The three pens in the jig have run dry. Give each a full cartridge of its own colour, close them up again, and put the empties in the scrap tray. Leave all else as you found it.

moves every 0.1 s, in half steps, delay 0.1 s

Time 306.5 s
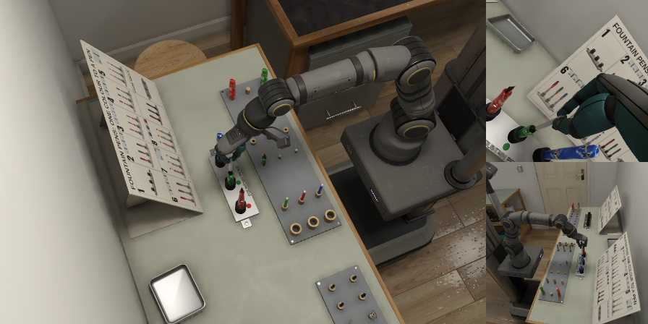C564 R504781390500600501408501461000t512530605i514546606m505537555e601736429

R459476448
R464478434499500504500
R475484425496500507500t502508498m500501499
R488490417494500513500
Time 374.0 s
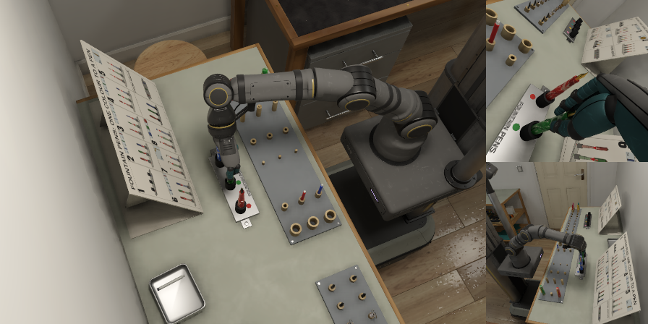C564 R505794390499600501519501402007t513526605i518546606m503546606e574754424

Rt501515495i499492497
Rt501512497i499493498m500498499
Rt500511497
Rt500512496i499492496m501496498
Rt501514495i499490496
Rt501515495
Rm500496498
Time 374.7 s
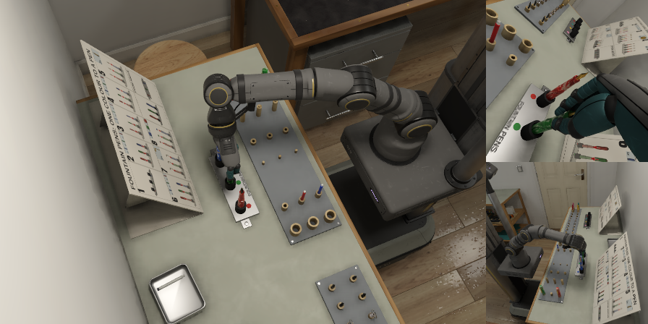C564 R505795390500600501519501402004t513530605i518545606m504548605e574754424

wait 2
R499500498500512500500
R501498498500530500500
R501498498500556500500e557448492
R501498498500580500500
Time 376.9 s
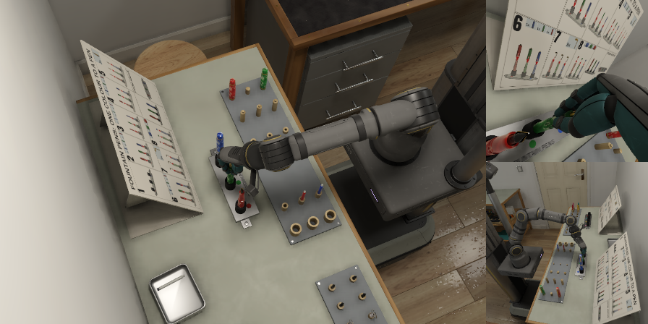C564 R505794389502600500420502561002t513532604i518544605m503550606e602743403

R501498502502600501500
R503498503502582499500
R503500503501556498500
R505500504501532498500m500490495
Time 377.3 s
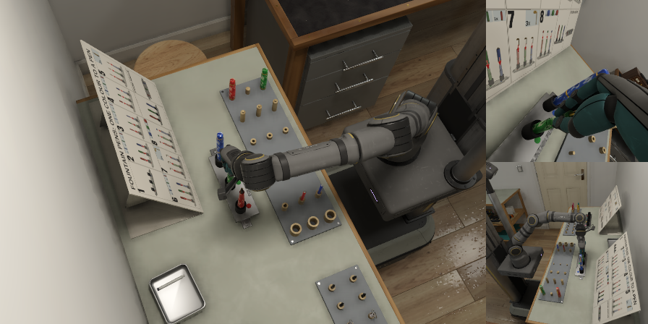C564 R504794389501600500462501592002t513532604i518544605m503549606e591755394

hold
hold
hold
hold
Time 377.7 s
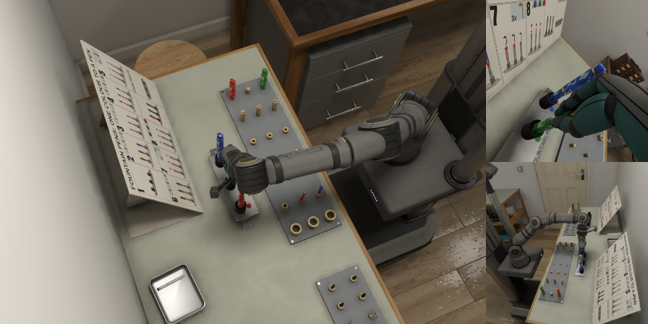C564 R504795389501600500471500596001t514532604i518544605m502548605e587759394

R501498502500500500500
hold
hold
Rt499512495
R501498502500500500500
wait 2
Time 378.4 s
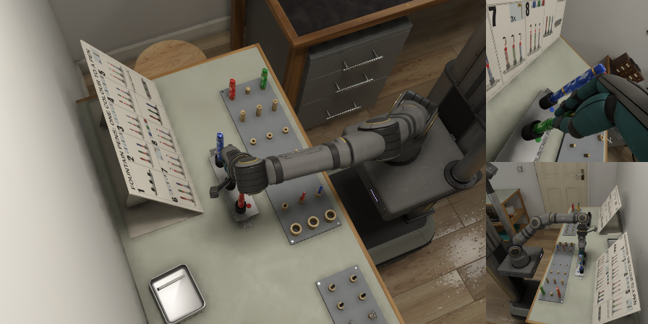C564 R504795389500600500472500596001t514532604i518544605m502548605e587759394

hold
Rt499511497i500495498m501493497
R502498501t500505499i500498499m501497499
R504498499499498498500t500499500i500501500m500501500
R504500499m500501500
Rt500498500i499501500m500501500
Rt500498500i499502500m500502500
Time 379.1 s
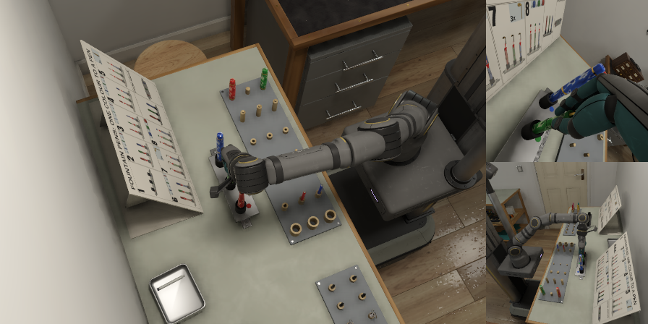C564 R504794389501600500472500596005t514530605i518546606m502550606e587759394

Rt500496499i499505499m500504499
Rt500494500i500511499m500508499
Rt499495500i500511499m501505500
Rt499496500
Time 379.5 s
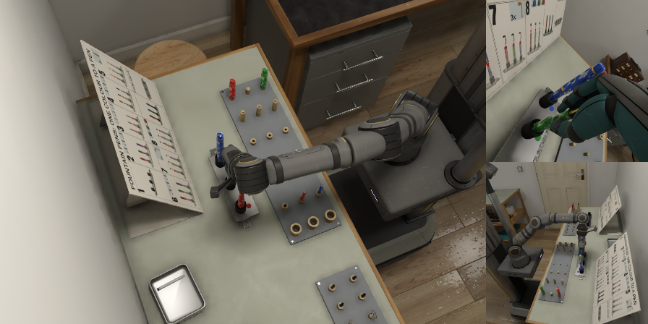C564 R505795389501600500471501596017t513525604i517554605m502556605e587759394

Ri500501500
Rt500499500i500498501
R498500499500498500500
R500500500500484500500
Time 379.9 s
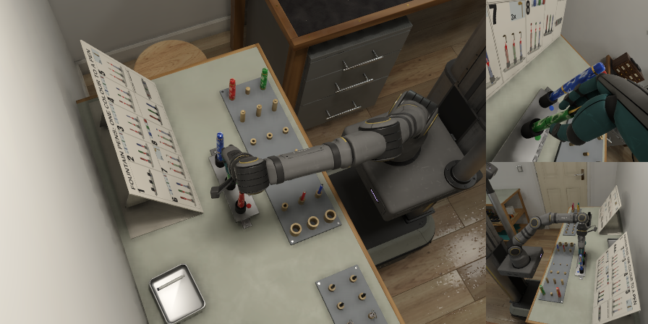C564 R505795389501600500471501596022t513523604i517557605m503557605e587759394

R500500500500464500500
R500498500500434500500
R502498501500408500500
R502498501500388500500
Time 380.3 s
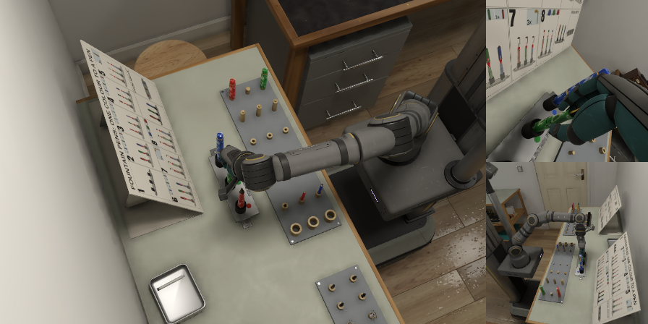C564 R505795389501600500451501587021t513522604i517556605m503557605e592755394

R502500501500378500500
R502500501500376500500
R504500501500374500500
R504498501498374499500
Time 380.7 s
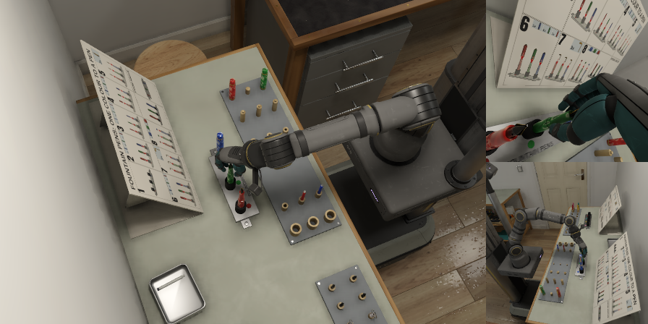C564 R505795389502600501408502540021t513522604i517556605m503557605e602742404

R503496503498374501500
R501494502498376501500
R499494504497376503500
R499494504497376503500
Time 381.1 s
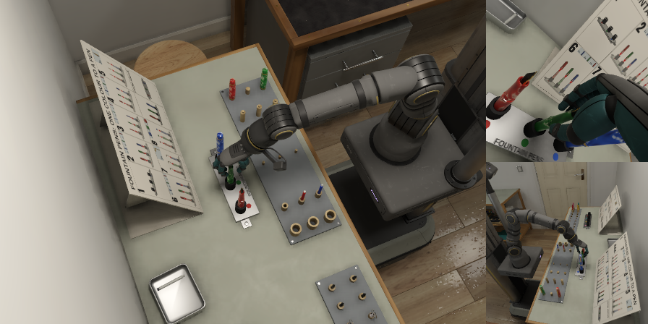C564 R506795389502600502404503473021t513522604i517556605m503557605e604736418

R497494503495374503500
R497496503496374501500
R497496503496374501500
R497498503496372499500
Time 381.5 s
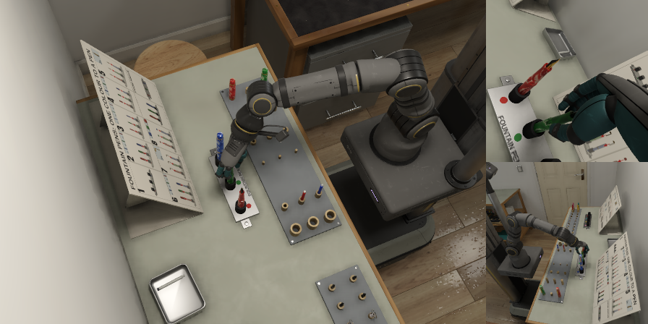C564 R506795390500600503441503419021t513522604i517556605m503557605e597738423

R497498503496374499500
R496500505497388497500
R498500506497408497500
R500500506497440497500
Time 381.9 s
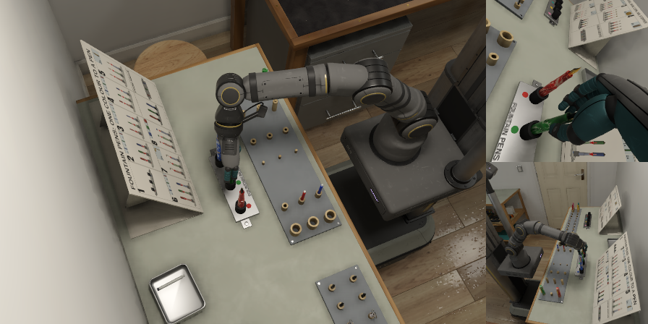C564 R505794390498600502502502400021t513522604i517556605m503557605e581747424

R501500504
R501500502499486498500
hold
hold
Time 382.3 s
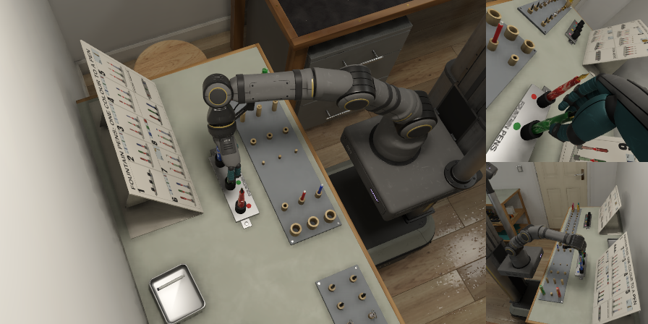C564 R505794390499600501522501403021t513522604i517556605m503557605e574755424

R499500502500500500500
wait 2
Rt500501500i500498500m500498500
Rt500504500i500495500m500495500
Rt500504500i500495500m500495500
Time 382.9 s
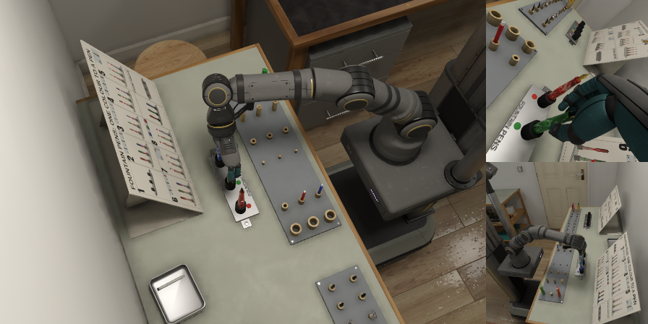C564 R505794390499600501523501403020t513523604i517555605m503556605e573755424

Rt500504500i500494500m500495500
Rt500504500i500494500m500494500
Rt500504500i500494500m500494500
Rt500504500i500494500m500494500
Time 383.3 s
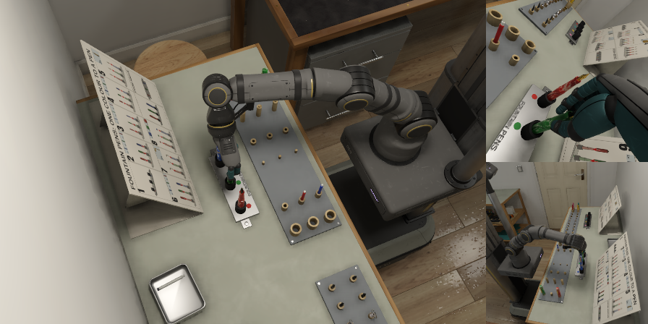C564 R505794390499600501523501403008t513528604i517548606m503549606e573755424

Rt500501500i500497499m500498499
Rt500506498i500495497m500498498
Rt501512496i499493496m501496497
Rt501510497i499494498
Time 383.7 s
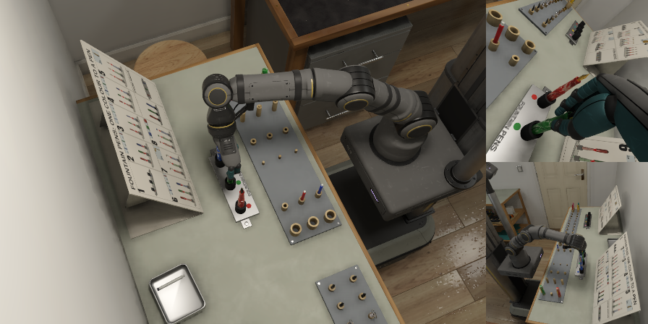C564 R505794390499600501523501403005t513529604i518546605m503548606e573755424

Rt500508497i500495498
Rm500496498
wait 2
R500498500500514500500
R498498499500530500500
R501498498500554500500
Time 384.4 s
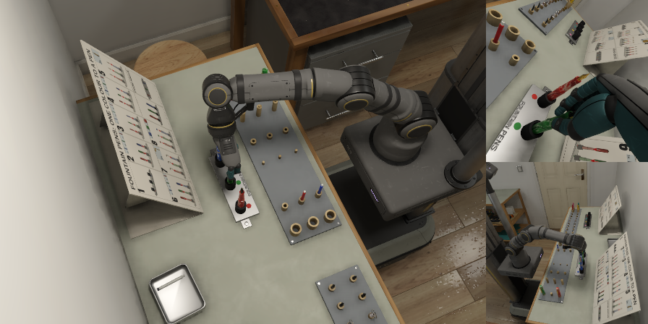C564 R505795390499600501521501402004t513530604i518545605m503548605e574755424

R501498498500574500500e571438493
R501498498500586500500
R501498498500592500500
R501498498499594502500
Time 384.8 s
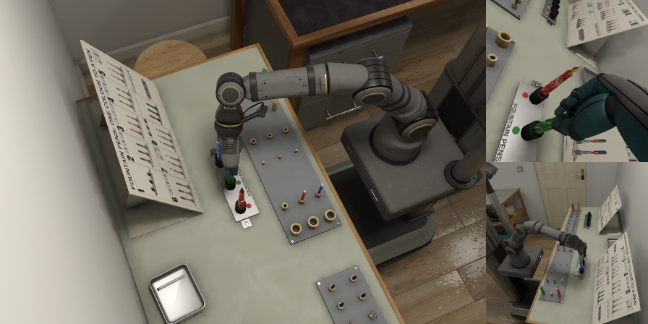C564 R505795390500600501487501401004t513529604i518544605m503548605e583746423

R501498498499594502500
R501498498499594502500
R500498500500594500500t501510497m500495498
R500496500500594500500t502511497i499496499m500494498
